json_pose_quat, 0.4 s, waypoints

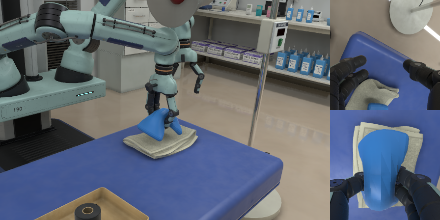R 657 116 95, -1 0 -100, -100 1 1, 9, tips 0 -28 177, 15 3 178, -15 4 179. L 560 379 135, 19 -1 -98, 81 57 15, 70, tips 0 47 176, 15 -45 178, -15 -45 178. Camera 1395 -731 569, -60 71 -36, 74 66 7
{"right": {"position": [0.657, 0.116, 0.095], "rotation": [0.003, 0.705, -0.709, -0.005], "gripper": 0.009, "thumb": [0.000, -0.028, 0.177], "index": [0.015, 0.003, 0.178], "middle": [-0.015, 0.004, 0.179]}, "left": {"position": [0.560, 0.379, 0.135], "rotation": [0.086, 0.465, 0.880, 0.040], "gripper": 0.070, "thumb": [0.000, 0.047, 0.176], "index": [0.015, -0.045, 0.178], "middle": [-0.015, -0.045, 0.178]}}

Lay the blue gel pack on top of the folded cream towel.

{"right": {"position": [0.657, 0.117, 0.087], "rotation": [0.002, 0.705, -0.709, -0.005], "gripper": 0.000, "thumb": [0.000, -0.025, 0.177], "index": [0.015, 0.001, 0.178], "middle": [-0.015, 0.002, 0.177]}, "left": {"gripper": 0.069, "middle": [-0.015, -0.046, 0.178]}}
